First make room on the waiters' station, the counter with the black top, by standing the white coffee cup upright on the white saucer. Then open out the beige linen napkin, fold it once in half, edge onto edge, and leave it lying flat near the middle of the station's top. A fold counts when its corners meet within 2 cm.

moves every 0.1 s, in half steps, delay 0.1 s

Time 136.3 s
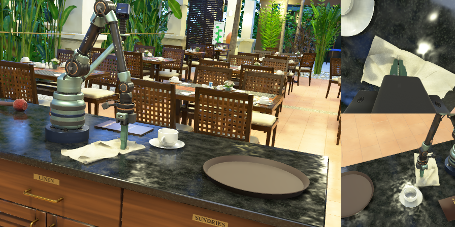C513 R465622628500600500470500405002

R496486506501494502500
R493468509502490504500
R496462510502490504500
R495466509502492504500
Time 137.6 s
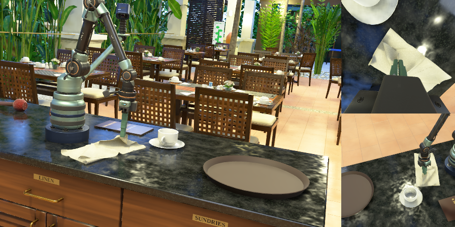C513 R462610634493600502495502400002

R489484526505466507500
R488488524505466507500
R488494524505466507500
R488500524505468507500
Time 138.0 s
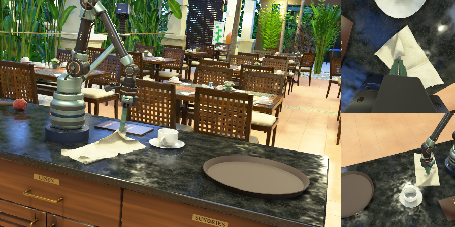C513 R460607640487599503521506402002

R487504525506468508500
R487510525506466508500
R488514524505466507500
R488518524505468507500
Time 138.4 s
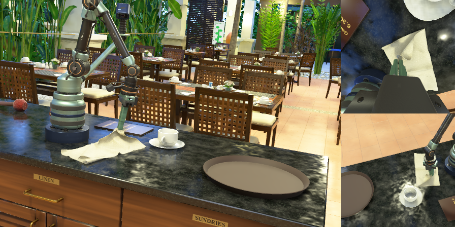C513 R457608646481598502544511411002

R488522524505468507500
R490528524504468505500
R490530522504468505500
R492526516504474505500
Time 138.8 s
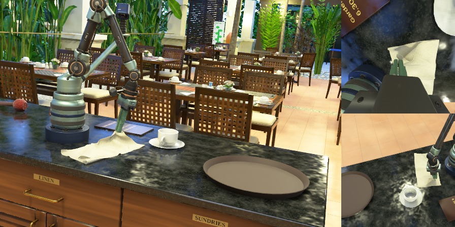C513 R455613652476597500564516425002

R494520511503482503500
R498510505
R500502500500498500500
hold
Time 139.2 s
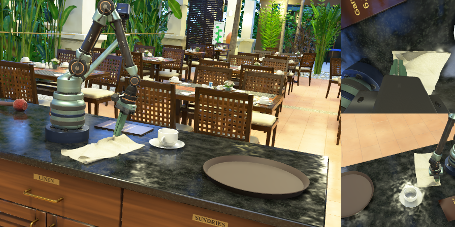C513 R454617655474596499572519433002

hold
hold
R492512508501494502500
R485520515500490506512
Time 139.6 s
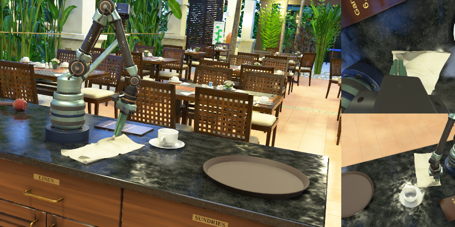C513 R454617654474596499572519433002

R486516514499492507500
R490506508500496504514
R488502507498500505500
R484502509498500505504
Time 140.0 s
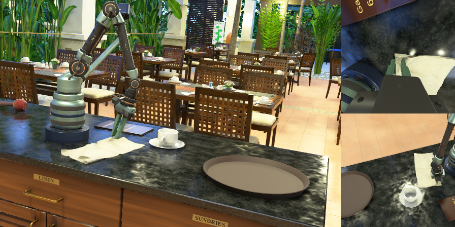C513 R451620658469595497575522437016

R487498510498500505500
R489490509498500505500
R493474505
R496464500
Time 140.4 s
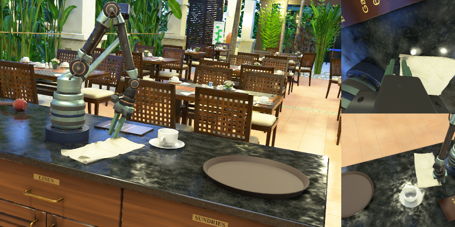C513 R448618660466594495574523437020

R499476498
hold
R500500500
hold
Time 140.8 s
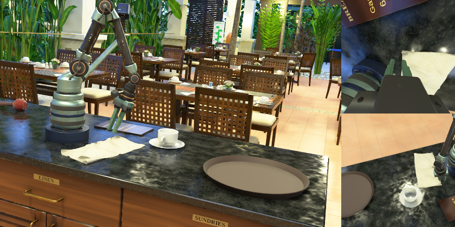C513 R448614660466594495574523437020

R502498499500502500503
R508494488499510498500
R514488477500520494507
R517484469499528492500
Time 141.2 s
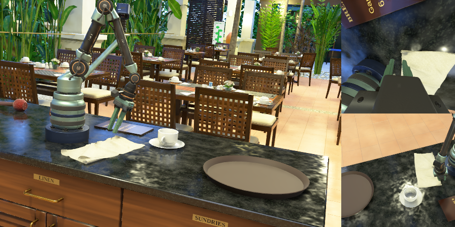C513 R449613658467594496571522433027

R518482466496534491500
R516484465496536491500
R510490468495534493500
R506494472495534493500
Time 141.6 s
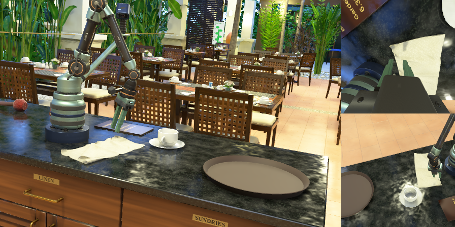C513 R453610649473596502553516417027

R504498472493536494503
R501500471495536498500
R498502470496536500500
R499502472495536498500
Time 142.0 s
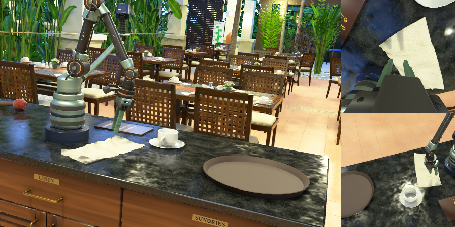C513 R453609643477597505532512406030

R499500472495536498500
R499500472495534498500
R500502470494534496500
R500502470494536496500
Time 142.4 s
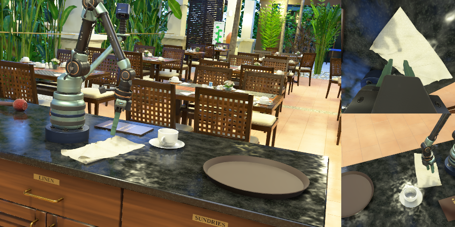C513 R452610636480598507505508400030

R500500470494536496500
R500500470494536496500
R498500470494536496500
R500502470494536496500
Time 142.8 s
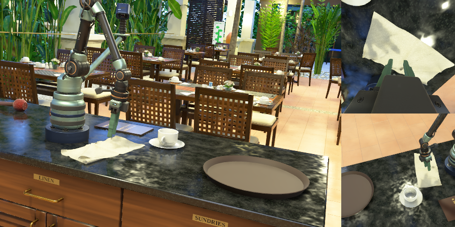C513 R452610627485599508474504403030

R500502470494536496500
R500500470493536494500
R500500470493534494500
R500502468493536494500
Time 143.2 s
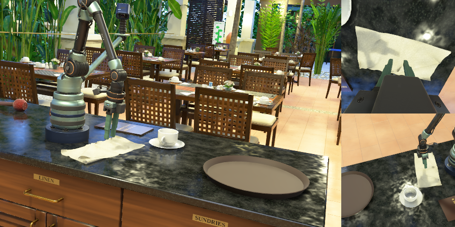C513 R452610620491599506449501414030

R500502468494536496500
R497502467494536496500
R496504465494536496500
R491512463496532495500
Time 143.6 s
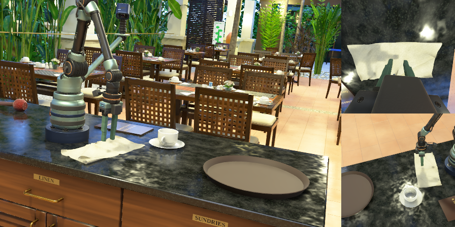C513 R451611613495600504430500429030

R486520462496530495500
R486522467496524495500
R487518475497516497500
R492508486497510499500
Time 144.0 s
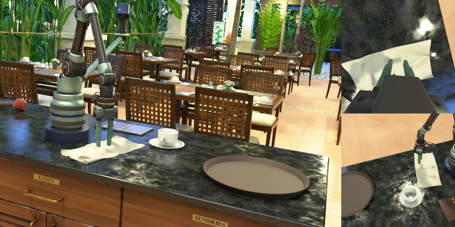C513 R448615605499600501415500448030

hold
R500500500
R500500500500498500500
hold
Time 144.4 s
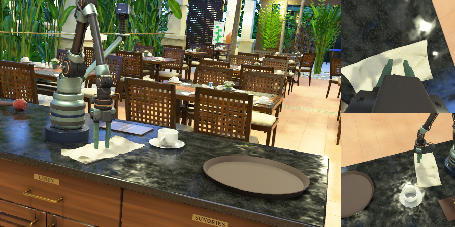C513 R448615604500600500413500450030

hold
R500502500500500500488
R502512499500498500500
R502522499500496500500
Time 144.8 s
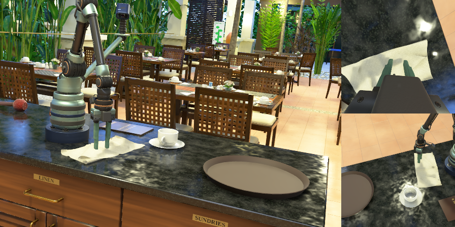C513 R448616604500600500414500450030

R500522500
R500516500
R500514500
R500514500
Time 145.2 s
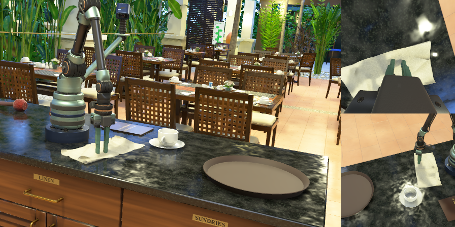C513 R448621604500600500414500448018

R500510500
R500506500
R500504500
hold
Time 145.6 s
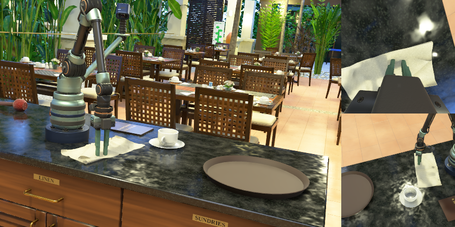C513 R448622604500600500414500448018

R500502500
hold
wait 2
R500502500500500500491
hold
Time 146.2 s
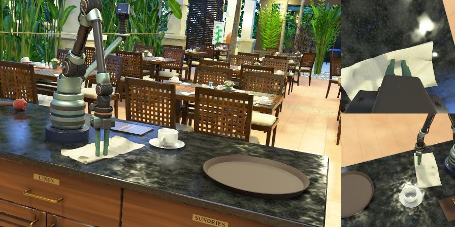C513 R448622604500600500414500448014

hold
hold
R501504502501500502495
hold
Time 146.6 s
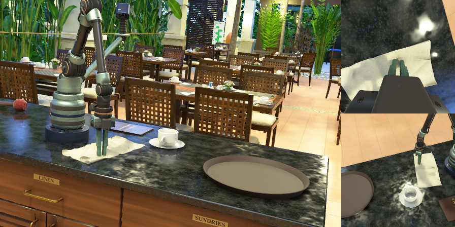C513 R448622604499600501414500448002

hold
R498504501500500500500
hold
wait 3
R494484500501504502500
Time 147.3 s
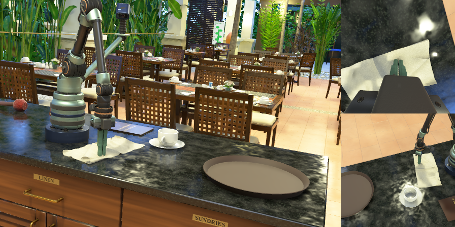C513 R448622603499600501414500448002

R487468501503508501500
R486462502503510501500
R487466501503510501500
R494480500
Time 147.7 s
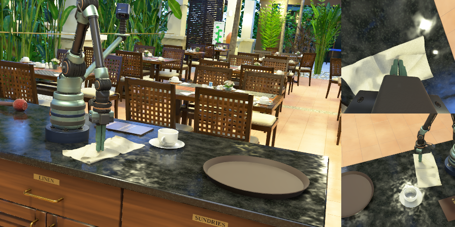C513 R445616604499600502412500453002

hold
R500500500500500500500
hold
R499498498500502500500
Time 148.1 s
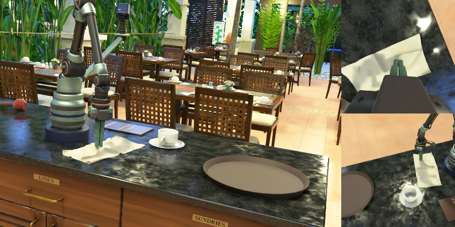C513 R445614604498600502411499455002

R490488498501512502500
R482476494503524503500
R475472493504532505500
R471474493504534505500
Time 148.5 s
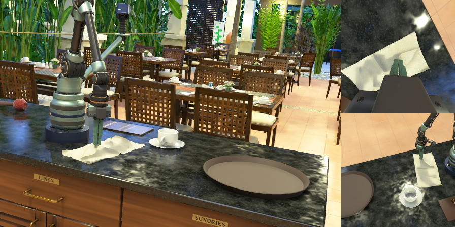C513 R443612603497600503407499463002

R469480493504536505500
R470486495504536505500
R470494495504536505500
R470500495504536505500
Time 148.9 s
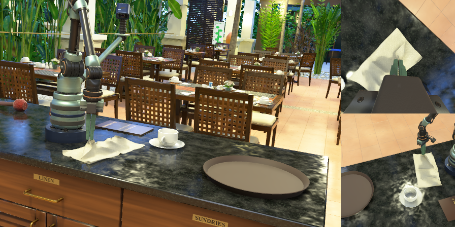C513 R435607601495600508400496493002

R468506496504534505500
R468512496503534503500
R470518495502536504500
R471522497502536504500
